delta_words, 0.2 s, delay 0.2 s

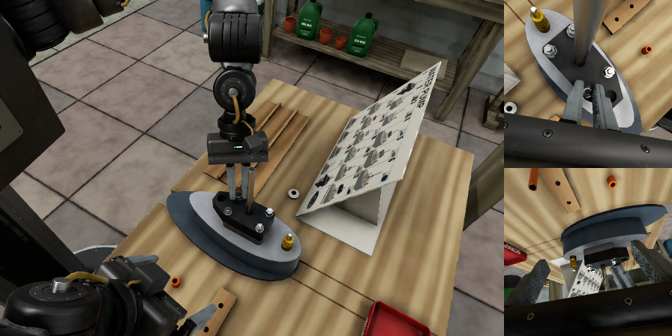R -85 476 157, 35 81 47, -80 0 60, 110. L 0 523 362, 5 90 -44, -99 0 -11, 14. Base. Camera 1468, 4 77 63, 100 -5 0

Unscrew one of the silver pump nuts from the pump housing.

R right 0 L up 1 ccw 19 close 14 B500500500
